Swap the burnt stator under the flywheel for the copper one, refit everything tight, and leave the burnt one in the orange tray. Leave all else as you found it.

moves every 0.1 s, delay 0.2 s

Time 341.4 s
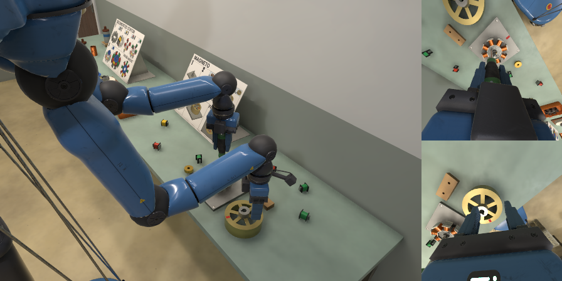C536 R533688413500600499497499400055e464641376 L509664459500600500402500519030e430610446

L501499500500450500500
L501499500500449500500
L501499500500449500500
L501500500500450500500
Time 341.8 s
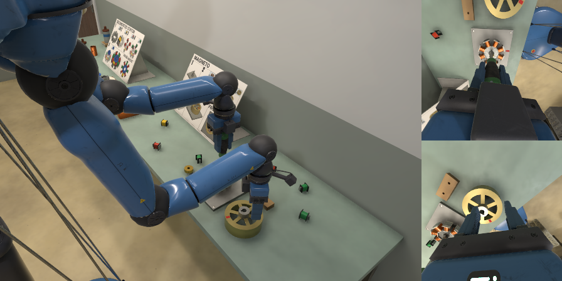C536 R533688413500600499497499400055e464641376 L510664459500600500416500446030e431609446

L500500501500450500500
L500499501500449500500
L500499501500449500500
L500500501500450500500
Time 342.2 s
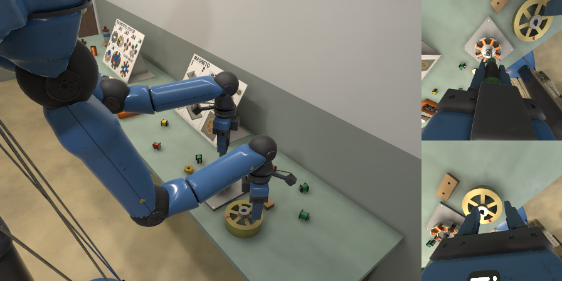C536 R533688413500600499497499400055e464641376 L510664459500600500478500402030e431608446

L500500502500450499500
L500499501500449499500
L500499501500449500500
L499499501500450500500
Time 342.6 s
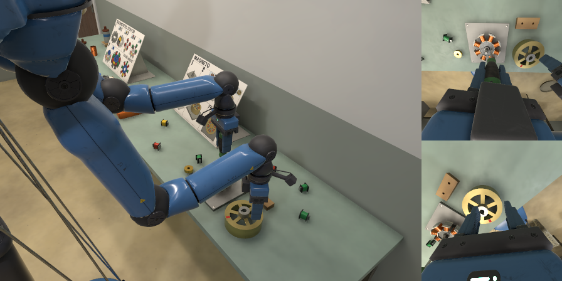C536 R533688413500600499497499400055e464641376 L510664460500600500553500415030e431608446

L499499501500450500500
L499500500500449500500
L499500500500449500500
L499499500500450499500
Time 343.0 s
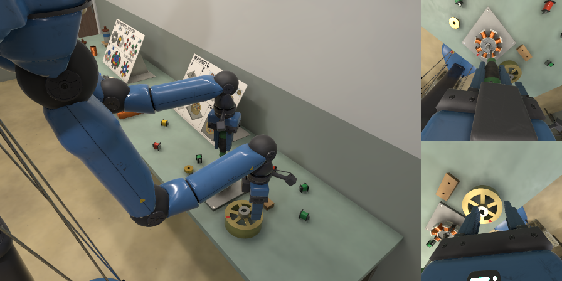C536 R533688413500600499497499400055e464641376 L510664460500600500597500476030e431608446

L499500501500452499500
L498504500500463500500
L499507500500477500500
L499505500500489500500
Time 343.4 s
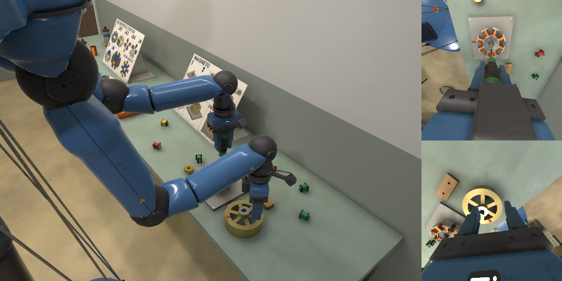C536 R533688413500600499497499400055e464641376 L510665460500600500588500547030e431609446

L499504500
hold
hold
L500504500500523501500
L500504500500545500500
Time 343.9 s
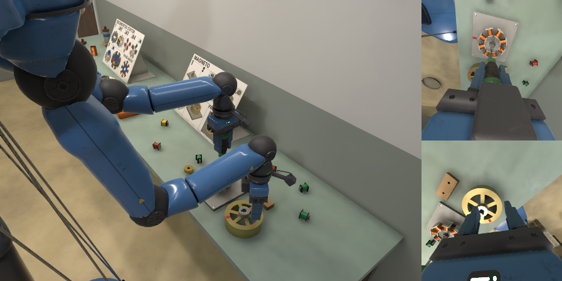C536 R533688413500600499497499400055e464641376 L509665460501600500580500560030e431609446

L500504500500553500500
L500504500500555500500
L501504499500555501500
L501504499500555501500
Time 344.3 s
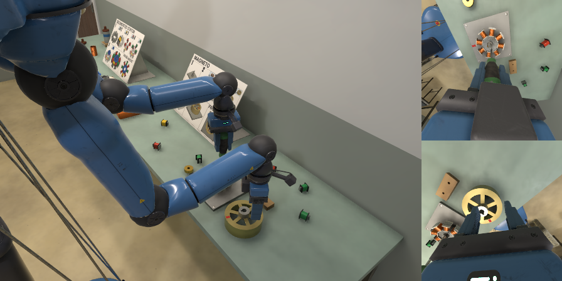C536 R533688413500600499497499400055e464641376 L510665460501600500599499511030e431609446

L500504499500555500500
L499504499500555500500
L499504499500555500500
L499504498501555500500
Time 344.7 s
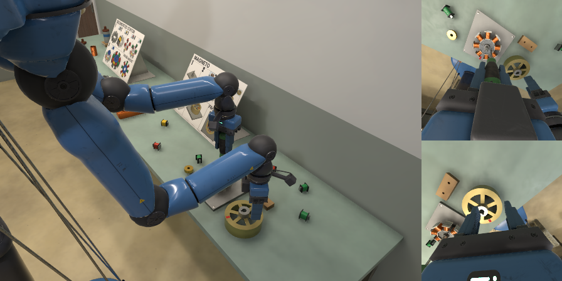C536 R533688413500600499497499400055e464641376 L510665460500600500576500435030e432608446

L499504498501555500500
L499504499500555501500
L499504500500555501500
L498504500500555500500
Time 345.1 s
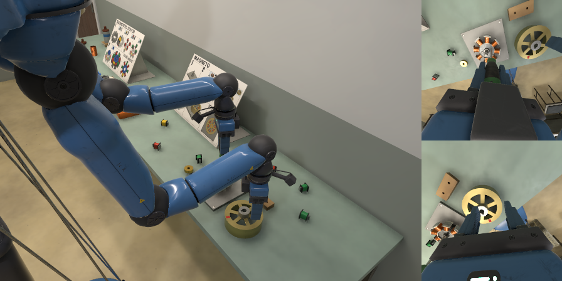C536 R533688413500600499497499400055e464641376 L510665459500600500504500400030e431608446

L498504500500555500500
L498504500500555500500
L498504500500554500500
L498504501500554500500
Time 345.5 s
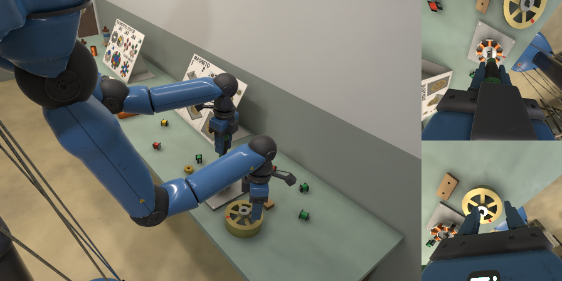C536 R533688413500600499497499400055e464641376 L510665459500600500429500429030e431609446

L498504501500555500500
L498504501500555500500
L499504501501555500500
L499504501500555500500
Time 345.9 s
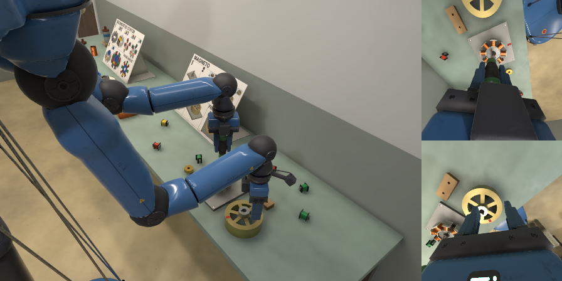C536 R533688413500600499497499400055e464641376 L509666459500600500400500503030e430609446

L499504501500555500500
L499503501500550500500
L499500501500525500500
L499496500500495500500
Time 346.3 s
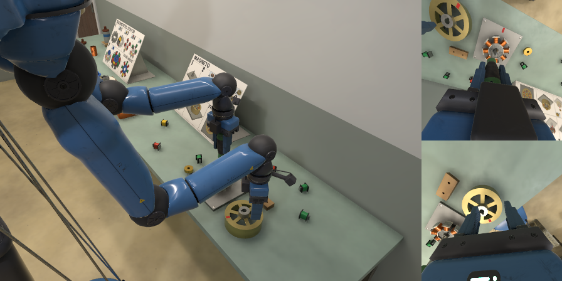C536 R533688413500600499497499400055e464641376 L509666459500600500434500575030e430610446

L500495499500471500500
L500496499500456500500
L500498498500451500500
L500499498500450500500
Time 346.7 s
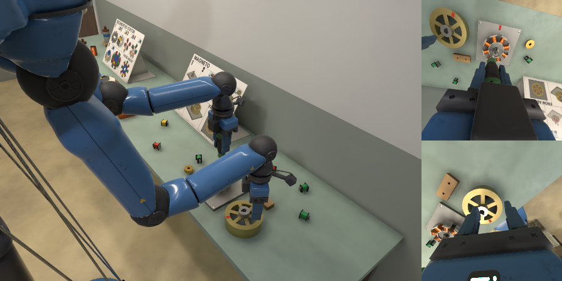C536 R533688413500600499497499400055e464641376 L509665459501600500435500576030e430610446

L501500499500450500500
L501500499500449500500
L501499499500449500500
L501499500500450500500
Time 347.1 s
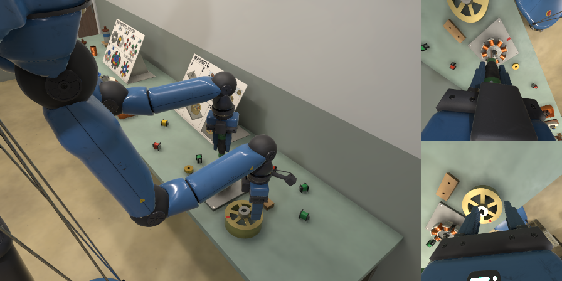C536 R533688413500600499497499400055e464641376 L509664459500600500401500510030e430610446

L501499500500450500500
L501500500500450500500
L501500500500450500500
L501500501500449500500
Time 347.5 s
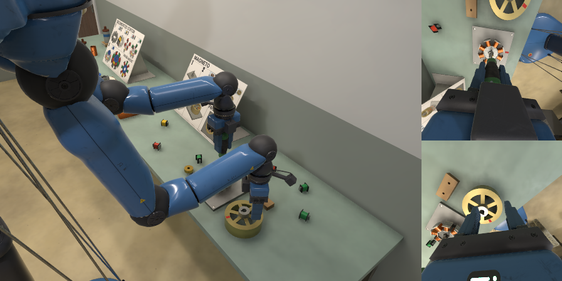C536 R533688413500600499497499400055e464641376 L510664459500600501422500438030e431609445

L501499501500449500500
L500499501500450499500
L500499501500450499500
L500499502499449500500
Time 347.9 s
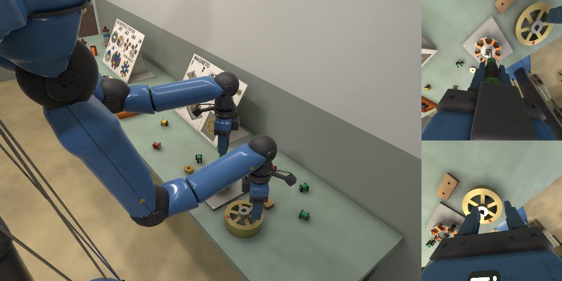C536 R533688413500600499497499400055e464641376 L510665459499600500488500401030e432608446

L500499502499449500500
L500499501500450500500
L499500501500449500500
L499499500500449500500
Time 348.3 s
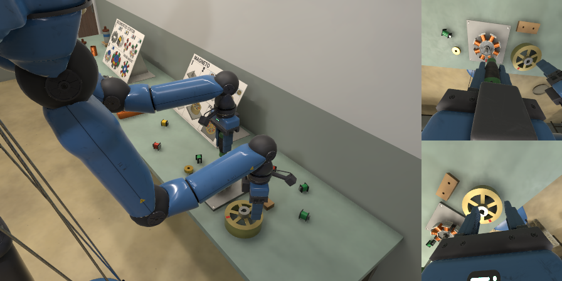C536 R533688413500600499497499400055e464641376 L510664460500600500568500427030e432608446

L499499500500450500500
L499499500500450500500
L498500501500449500500
L498500501500452500500
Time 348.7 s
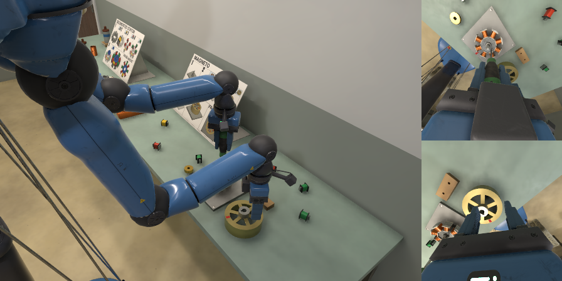C536 R533688413500600499497499400055e464641376 L510664460500600500599500485030e431608446

L499504500500464500500
L499507499500477500500
L500505499500488500500
hold
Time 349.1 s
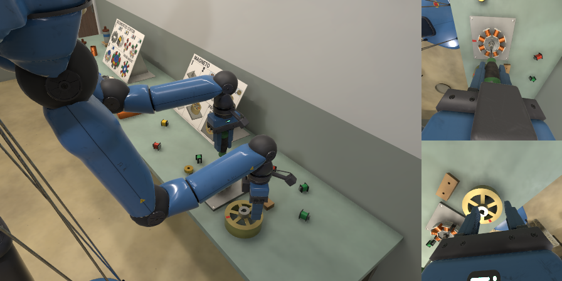C536 R533688413500600499497499400055e464641376 L510665460500600500586500551030e431609446

L499503500
hold
hold
L500504500500523500500
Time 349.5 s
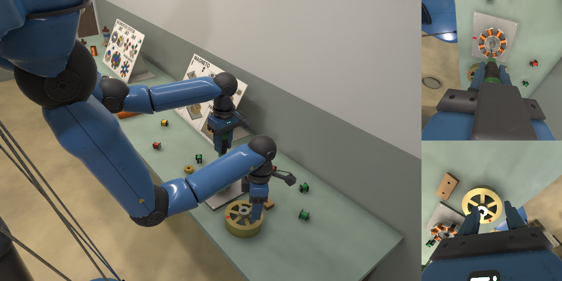C536 R533688413500600499497499400055e464641376 L509666460500600500580500560030e431609446

L500504500500546500500
L501504499500554500500
L501504499500555500500
L501504499500555500500
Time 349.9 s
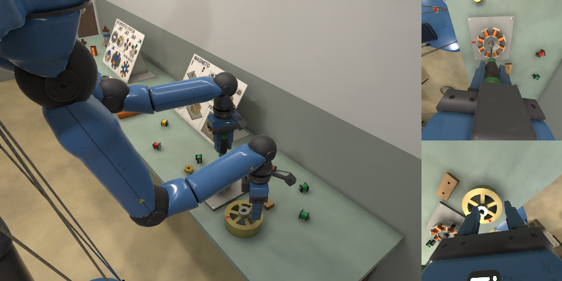C536 R533688413500600499497499400055e464641376 L510666460500600500595500531030e431608446

L500504499500555500500
L500504499500555500500
L500504499500555500500
L500504499500555500500
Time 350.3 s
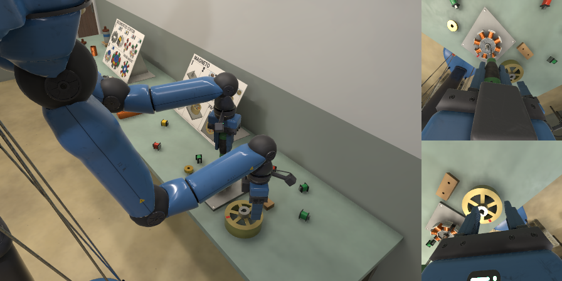C536 R533688413500600499497499400055e464641376 L510666460500600500587500451030e431608446

L500504498500555500500
L499504498501555500500
L499504499500555500500
L499504500500555500500
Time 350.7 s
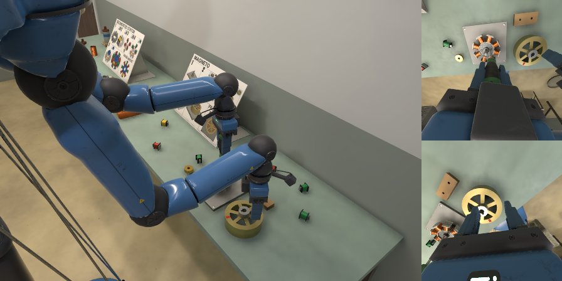C536 R533688413500600499497499400055e464641376 L510666459500600500524500403030e432608446

L498504499500555500500
L498504499500555500500
L498504500500555500500
L498504500500555500500
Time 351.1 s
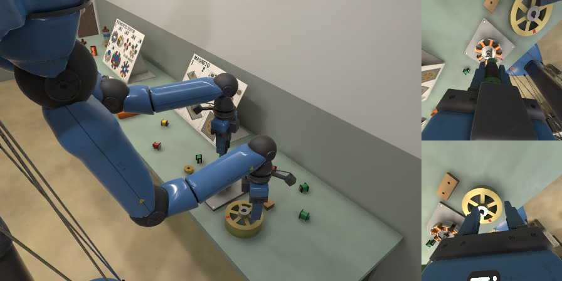C536 R533688413500600499497499400055e464641376 L510666459500600500445500416030e431609446

L498504500500555500500
L498504501500555500500
L498504501500555500500
L498504501500555500500
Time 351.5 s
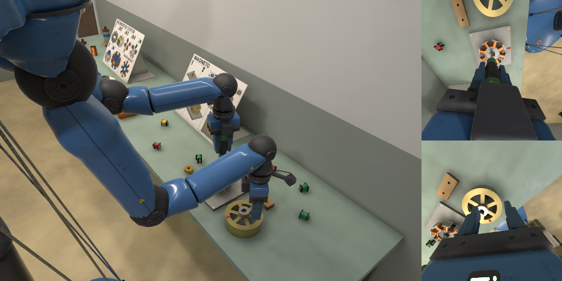C536 R533688413500600499497499400055e464641376 L509666459500600500401500483030e431609446

L498504501500555500500
L499504501500554500500
L499503501500549500500
L499500501500525500500
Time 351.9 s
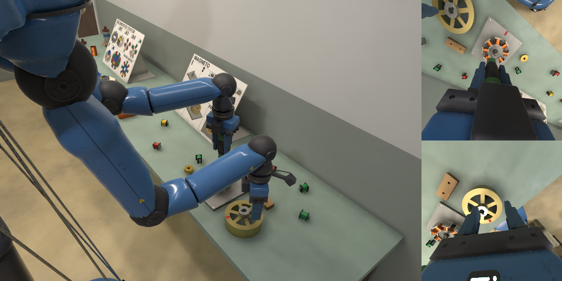C536 R533688413500600499497499400055e464641376 L509666459501600500427500568030e430610446

L499496500500495500500
L500495499500471501500
L500497499500457501500
L500498498500451500500
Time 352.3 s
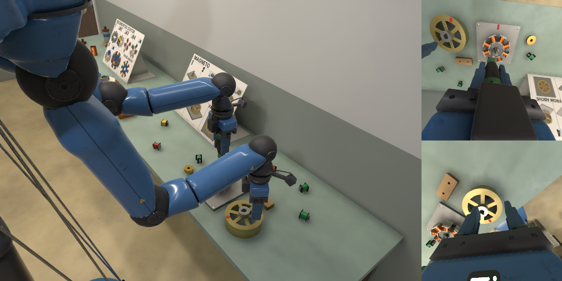C536 R533688413500600499497499400055e464641376 L509665460501600500446500584030e429611446

L501499498500450500500
L501499499500450500500
L501499500500449500500
L501500500500449500500
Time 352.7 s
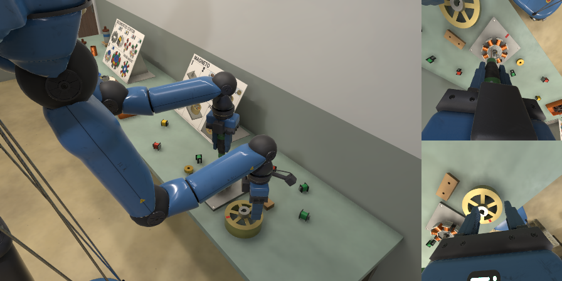C536 R533688413500600499497499400055e464641376 L509665459500600500404500529030e430610446

L501500499500450500500
L501499499500450500500
L501499500500450500500
L501500501500449500500
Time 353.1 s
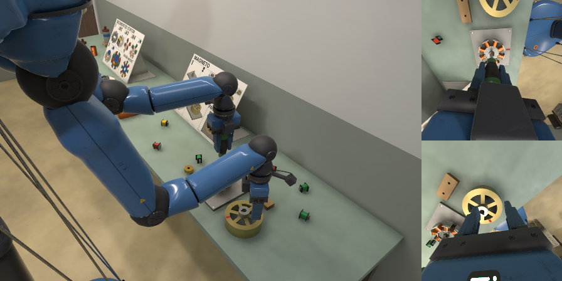C536 R533688413500600499497499400055e464641376 L510665459500600500416500445030e431609446

L501500501500449500500
L501499501500450500500
L500499501500450500500
L500499501500449500500
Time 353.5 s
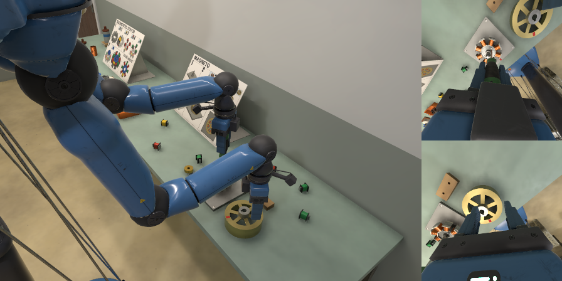C536 R533688413500600499497499400055e464641376 L510665459500600500469500405030e431608446

L500499501500449500500
L500499501500450500500
L500500501500450500500
L499500501500450500500
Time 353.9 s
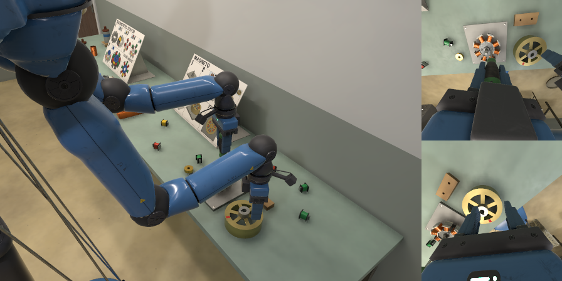C536 R533688413500600499497499400055e464641376 L510665460500600500553500415030e432608446

L499499501500449500500
L499499501500449500500
L499499501500450500500
L498500500500450500500
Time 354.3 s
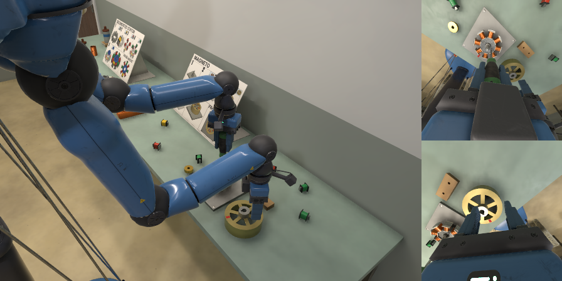C536 R533688413500600499497499400055e464641376 L510665460500600500594500467030e431608446

L498500500500452500500
L499503500501463500500
L499507500501476500500
L499506500500489500500
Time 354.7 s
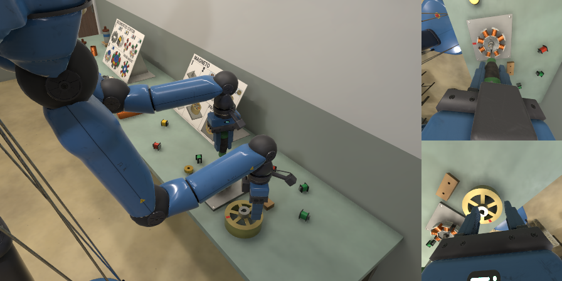C536 R533688413500600499497499400055e464641376 L509665460500600499591500541030e431609446

L499504500500497500500
hold
hold
L500504501500523500500
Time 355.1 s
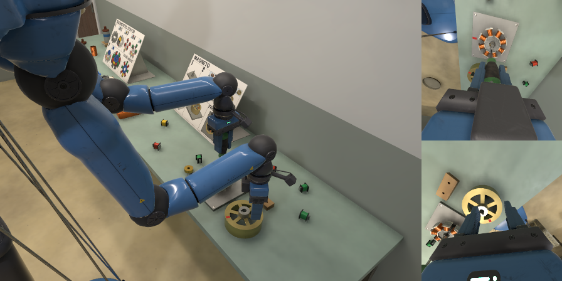C536 R533688413500600499497499400055e464641376 L509666460500600500580500560030e431609446

L500504500500545500500
L501504500500553500500
L501504500500554501500
L501504499500554500500
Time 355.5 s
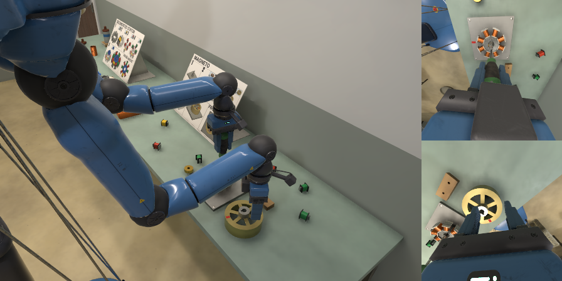C536 R533688413500600499497499400055e464641376 L510666460500600500595500531030e431609446

L500504499500554500500
L500504499500554500500
L500504499500554500500
L500504498501554500500
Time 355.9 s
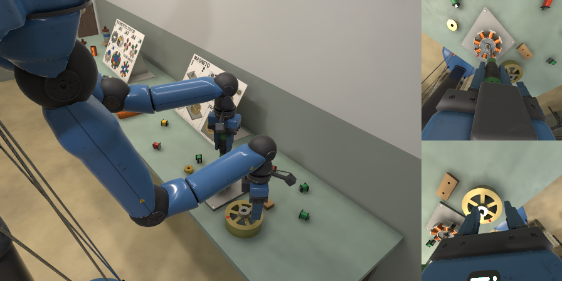C536 R533688413500600499497499400055e464641376 L510666460500600500588500453030e431608446

L499504498501554500500
L499504499500554500500
L499504499500554501500
L499504499500554500500
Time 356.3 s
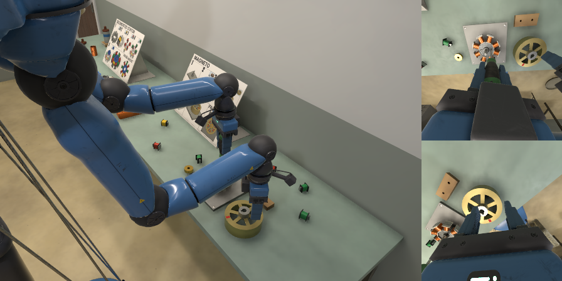C536 R533688413500600499497499400055e464641376 L510666459500600500527500404030e431608446

L498504500500554500500
L498504500500554500500
L498504500500554500500
L498504500501554500500
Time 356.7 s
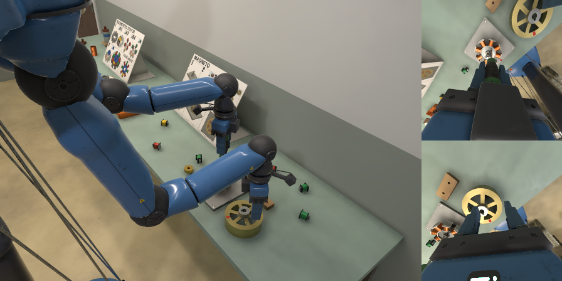C536 R533688413500600499497499400055e464641376 L510666459500600500449500414030e431608446

L498504500501552500500
L498504501500543500500
L498504501500534500500
L499504501500530500500
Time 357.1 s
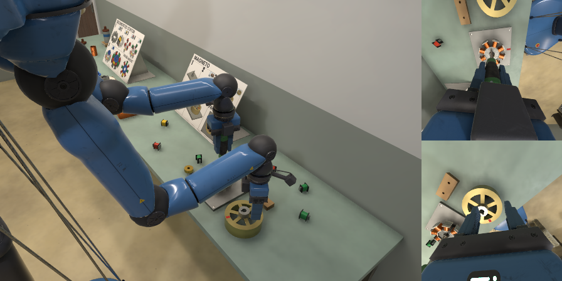C536 R533688413500600499497499400055e464641376 L509666459500600500403500476030e431609446

L499504501500530500500
L499504501500530500500
L499504501500529500500
L499504501500529500500
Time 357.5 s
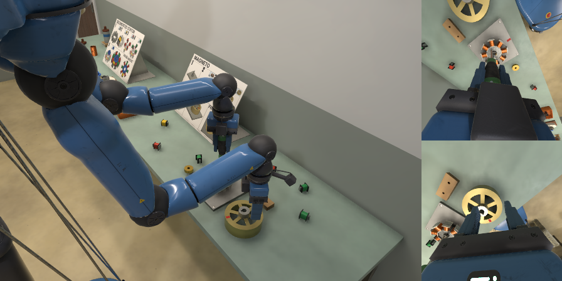C536 R533688413500600499497499400055e464641376 L509666459500600500403500523030e430609446

L499504501500529500500
L499504501500529500500
L499504500500530500500
L499504500501530500500
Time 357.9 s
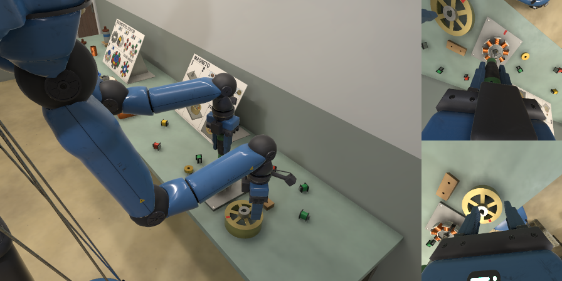C536 R533688413500600499497499400055e464641376 L509666459500600500421500561030e430610446

L500504500500528500500
L500504501500518500500
L500504500500508500500
hold
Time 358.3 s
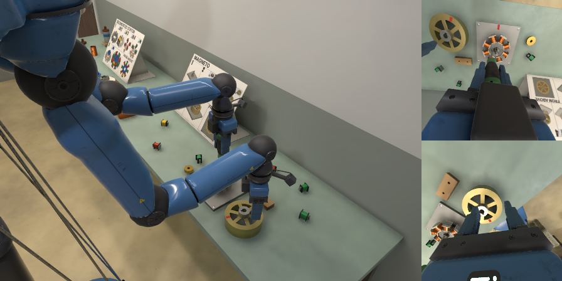C536 R533688413500600499497499400055e464641376 L509666459500600500452500588030e430610446

hold
L499499500500494500500
L499495500500484500500
L500495499500469500500
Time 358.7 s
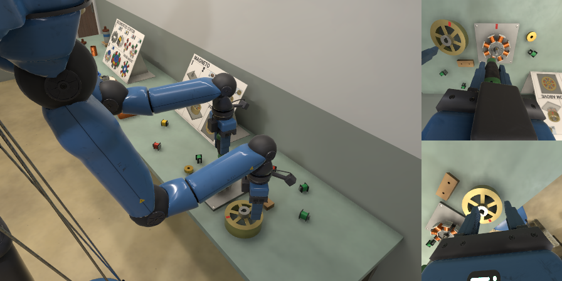C536 R533688413500600499497499400055e464641376 L509666459500600500456500590030e430610446

L500497499500456500500
L500499498500451500500
L500499498500450500500
L501499499500450500500
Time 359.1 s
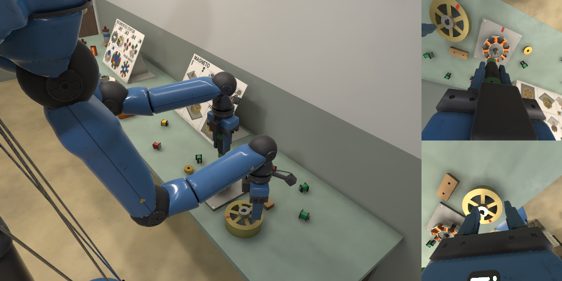C536 R533688413500600499497499400055e464641376 L509665459500600500422500563030e430610446

L501499500500449500500
L501500500500449500500
L501500500500450500500
L501499500500450500500
